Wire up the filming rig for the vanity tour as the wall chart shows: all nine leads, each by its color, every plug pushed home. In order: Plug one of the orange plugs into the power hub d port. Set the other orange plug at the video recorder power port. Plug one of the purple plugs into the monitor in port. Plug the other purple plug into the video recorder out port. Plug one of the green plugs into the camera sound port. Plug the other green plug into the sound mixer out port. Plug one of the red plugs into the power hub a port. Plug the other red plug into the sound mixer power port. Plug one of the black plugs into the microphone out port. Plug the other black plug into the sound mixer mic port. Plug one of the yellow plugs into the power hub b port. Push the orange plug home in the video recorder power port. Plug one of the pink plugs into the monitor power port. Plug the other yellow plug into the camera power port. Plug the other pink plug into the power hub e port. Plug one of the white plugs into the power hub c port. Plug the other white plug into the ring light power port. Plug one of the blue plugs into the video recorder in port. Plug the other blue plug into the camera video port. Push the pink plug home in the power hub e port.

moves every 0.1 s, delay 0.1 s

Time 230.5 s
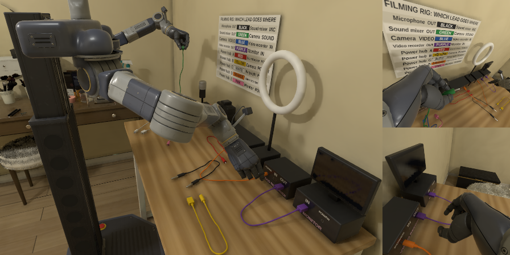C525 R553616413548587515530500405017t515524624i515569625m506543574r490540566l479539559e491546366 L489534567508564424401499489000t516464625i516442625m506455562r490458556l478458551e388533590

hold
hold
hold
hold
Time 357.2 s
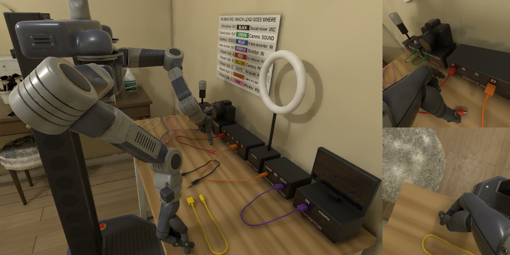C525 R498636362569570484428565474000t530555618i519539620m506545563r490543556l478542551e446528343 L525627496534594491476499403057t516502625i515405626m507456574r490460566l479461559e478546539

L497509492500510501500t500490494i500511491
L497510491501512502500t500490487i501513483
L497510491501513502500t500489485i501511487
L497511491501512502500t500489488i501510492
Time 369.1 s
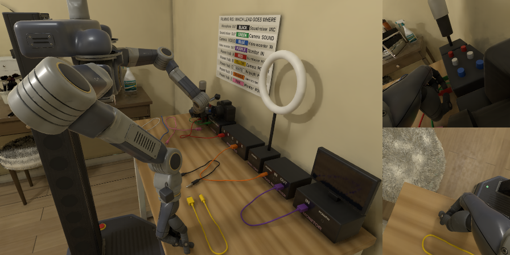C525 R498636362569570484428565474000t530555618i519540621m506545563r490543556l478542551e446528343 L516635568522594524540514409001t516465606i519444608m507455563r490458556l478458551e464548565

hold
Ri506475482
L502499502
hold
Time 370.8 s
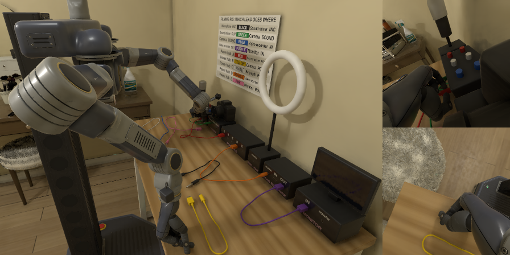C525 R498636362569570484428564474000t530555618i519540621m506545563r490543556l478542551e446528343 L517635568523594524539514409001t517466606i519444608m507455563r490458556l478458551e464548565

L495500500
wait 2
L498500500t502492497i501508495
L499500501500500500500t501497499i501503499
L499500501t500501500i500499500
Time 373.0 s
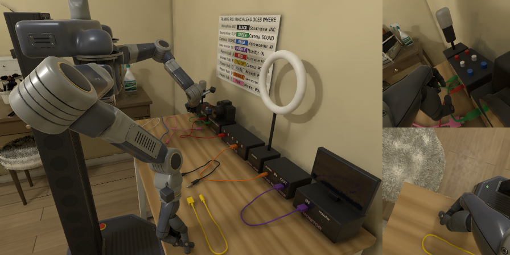C525 R498636362569570484428565474000t530555618i519539621m506545563r490543556l478542551e446528343 L511624558525595516528509404011t517471606i517435608m507456574r490460566l478460559e460538570

L495495468497508500500e505501495
L497496468496508500500
L497498470495509500500
L499498472497511500500
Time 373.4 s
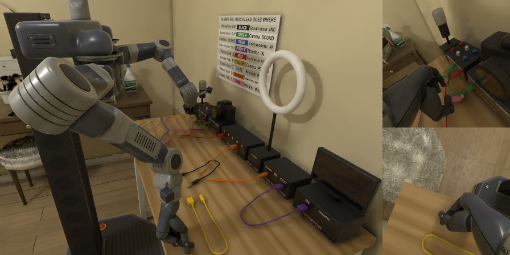C525 R498636362569571484428565474000t530555618i519539621m506545563r490543556l478542551e446528343 L509623544527596508515504401010t517471606i517435608m507456574r490460566l479461560e462538567

L501499473498512500500
L502500472498513501500
L503499471498514501500
L504499471498514500500
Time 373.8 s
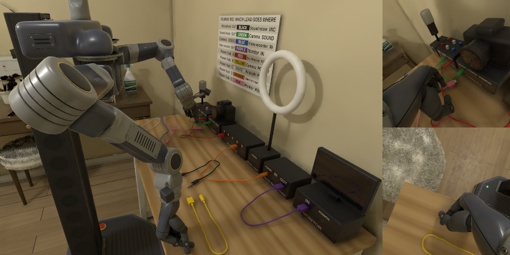C525 R498636362569570484428565474000t530555618i519539621m506545563r490543556l478542551e446528343 L510622530526596500496501400010t517471606i517435608m507456574r490460566l479461560e466537563

L505499471498514500500
L504500471498514501500
L504500471497515501500
L504500471497515501500
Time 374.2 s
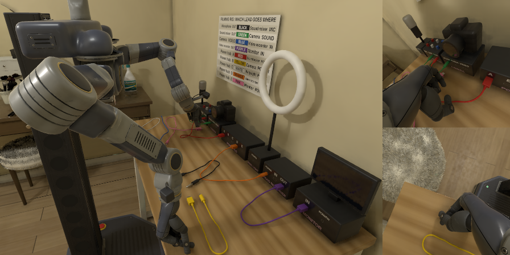C525 R498636362569570484428565474000t530555618i519539621m506545563r490543556l478542551e446528343 L512622517524597491475498403010t517471606i517435608m507456574r490460566l479461560e470537558

L503499471498516501500e505502492
L503499471498517500500
L503499471497517500500
L503499473498517501500
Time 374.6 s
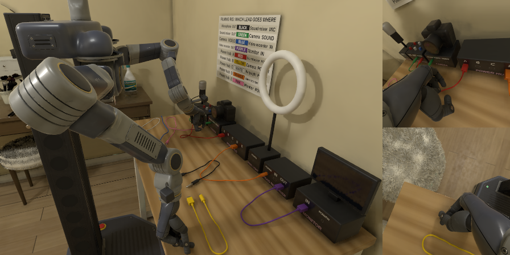C525 R498636362569571484428565474000t530555618i519539621m506545563r490543556l478542551e446528343 L513622503520596482451494413010t517471606i517435608m507456574r490460566l479461560e472537554

L502499474498517501500
L501499475499517500500
L500500475500517499500
L499501476500518499500
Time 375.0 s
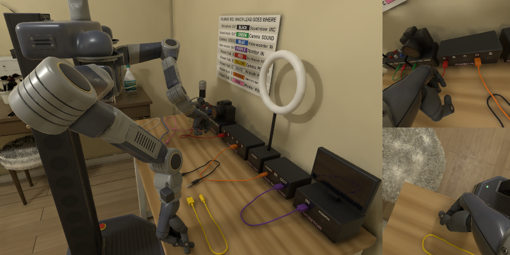C525 R498636362569570484428565474000t530555618i519539621m506545563r490543556l478542551e446528343 L514622490513596477430492429010t517471606i517435608m507456574r490460566l479461560e474536550

L499501476500518499500
L498502477500518499500
L497503478499518499500
L495503478499518499500
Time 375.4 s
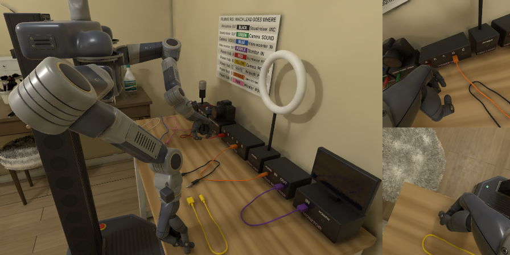C525 R498636362569570484428565474000t530555618i519539621m506545563r490543556l478542551e446528343 L513623479507596474413493451010t517471606i517435608m507456574r490460566l479461560e475536548

L494502479500518499500
L494502481500518500500
L495502482500517500500
L495503482500517499500
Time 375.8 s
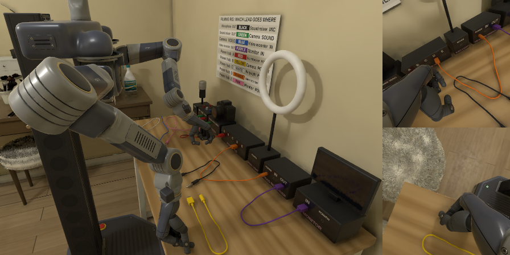C525 R498636362569570484428565474000t530555618i519539621m506545563r490543556l478542551e446528343 L511625470500596473403493477010t517471606i517435608m507456574r490460566l479461560e476535545

L494504482500517499500
L493504484500516499500
L493503486500516499500
L492503487499516500500
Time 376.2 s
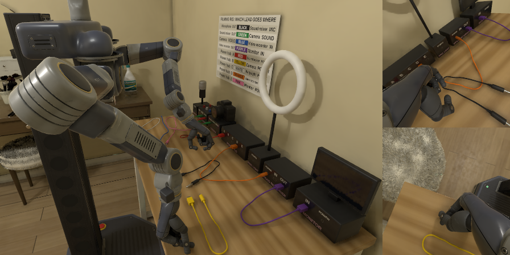C525 R498636362569570484428565474000t530555618i519539621m506545563r490543556l478542551e446528343 L508627462494596474400495502010t517471606i517435608m507456574r490460566l479461560e477535543

L492503488499515500500
L492503489500514499500
L492503489500514499500
L491503489499514499500e501502498
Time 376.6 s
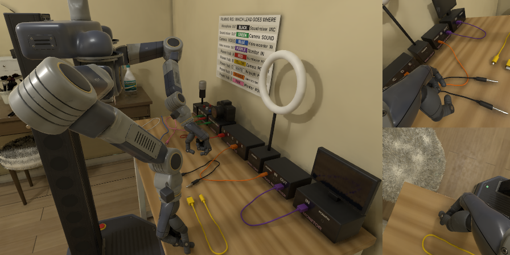C525 R498636362569570484428565474000t530555618i519539621m506545563r490543556l478542551e446528343 L504628457489597476403495525010t517471606i517435608m507456574r490460566l479461560e477534541

L491502489499514499500e500506501
L491503490499513500500
L491503491499512500500e501503497
L492503491500512499500e501505498
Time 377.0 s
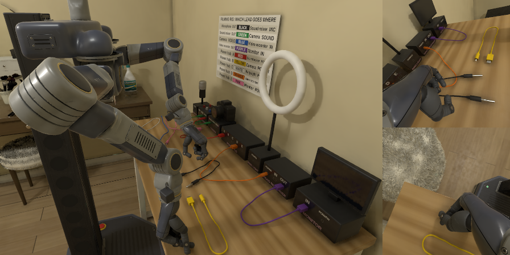C525 R498636362569570484428565474000t530555618i519539621m506545563r490543556l478542551e446528343 L501630452485596478411496545010t517471606i517435608m507456574r490460566l479461560e478536540

L491505492500512499500
L491505492499511500500
L492504492499510500500
L492503493500510499500
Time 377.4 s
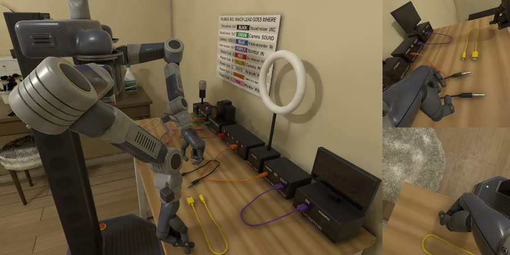C525 R498636362569570484428565474000t530555618i519539621m506545563r490543556l478542551e446528343 L497632448482596480420497560010t517471606i517435608m507456574r490460566l479461560e479535537

L491504494500510499500
L491504494499509500500
L491504494499509500500
L492503495500509499500
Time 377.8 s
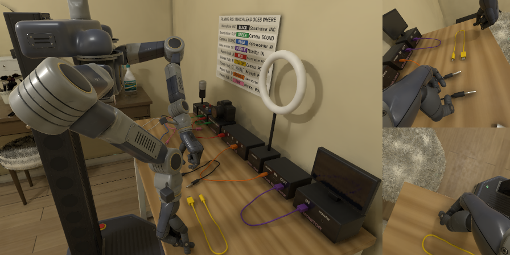C525 R498636362569570484428565474000t530555618i519539621m506545563r490543556l478542551e446528343 L494634445480596483430498571010t517471606i517435608m507456574r490460566l479461560e480532531

L491503495500509499500
L491504496500509500500
L492503497500508500500
L496501498
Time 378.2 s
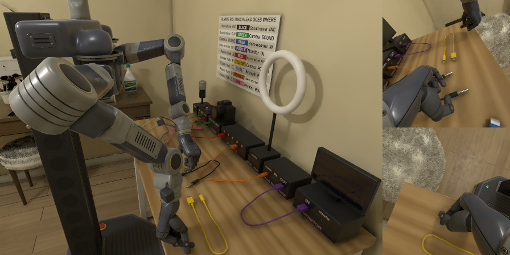C525 R498636362569570484428565474000t530555618i519539621m506545563r490543556l478542551e446528343 L490636443478596486440498580010t517471606i517435608m507456574r490460566l479461560e481529525

hold
L498500501
hold
L499500500500501500500
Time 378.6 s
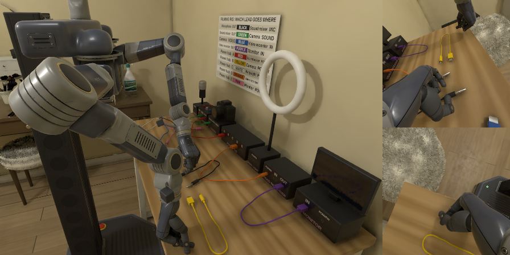C525 R498636362569570484428565474000t530555618i519539621m506545563r490543556l478542551e446528343 L490636443478596486442498581010t517471606i517435608m507456574r490460566l479461560e481529524

L499503500
L498507501
L498512501
L498515501500501500500
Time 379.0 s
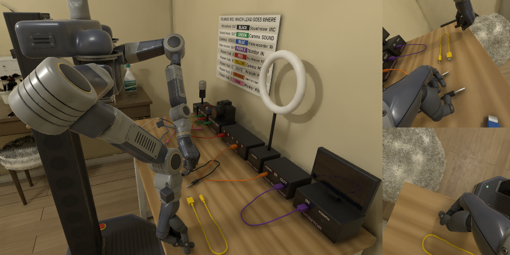C525 R498636362569570484428565474000t530555618i519539621m506545563r490543556l478542551e446528343 L489639443477596486443498582010t517471606i517435608m507456574r490460566l479461560e481532524

L498513501
L498509501
L498504501
hold
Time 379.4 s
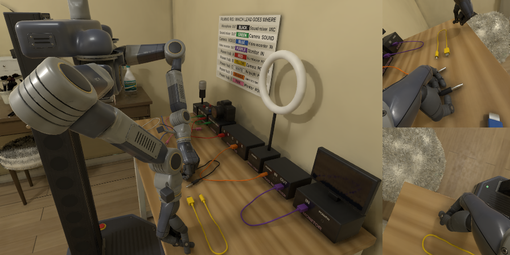C525 R498636362569570484428565474000t530555618i519539621m506545563r490543556l478542551e446528343 L489644443477596487444498583010t517471606i517435608m507456574r490460566l479461560e481536524

hold
Lt500496500i500504500
Li500505500
Lt500496500
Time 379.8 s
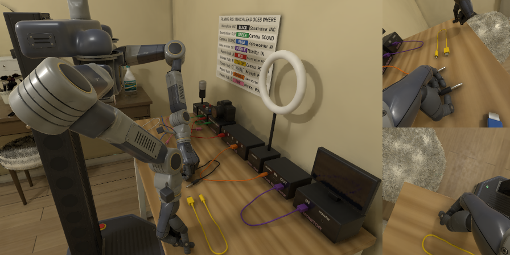C525 R498636362569570484428565474000t530555618i519539621m506545563r490543556l478542551e446528343 L489644443477596487444498582006t517468606i518438608m507456574r490460566l479461560e481536524

Li500505500
Lt500498500i500505500
Li501505500
Lt500501499i500501499
